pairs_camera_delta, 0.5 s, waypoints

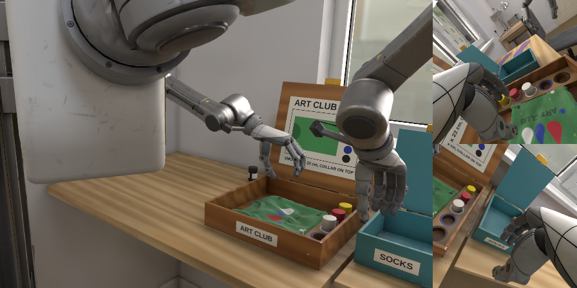R 300 128 718, -2 97 24, 75 -14 64, 49, tips 13 18 134, 25 84 135, 7 83 135, -11 84 131. L 188 80 1028, 25 96 10, -86 18 47, 53, tips 13 -16 134, 25 -85 135, 6 -85 135, -11 -86 132. Base. Camera 471, 2 -97 -25

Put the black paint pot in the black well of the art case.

R: position x=+0 y=+0 z=+0 grip=+1 thumb thumb_x=+0 thumb_y=+0 thumb_z=+0 index index_x=+0 index_y=+0 index_z=+0 middle middle_x=+0 middle_y=+0 middle_z=+0 ring ring_x=+0 ring_y=+0 ring_z=+0 | L: position x=-105 y=-44 z=+167 rotation rx=+0.7 ry=-24.5 rz=-5.4 grip=+1 thumb thumb_x=+0 thumb_y=+0 thumb_z=+0 index index_x=+0 index_y=+1 index_z=+0 middle middle_x=+0 middle_y=+0 middle_z=+0 ring ring_x=+0 ring_y=+1 ring_z=+0 | base forward=+0 left=+0 turn_left=+0.0
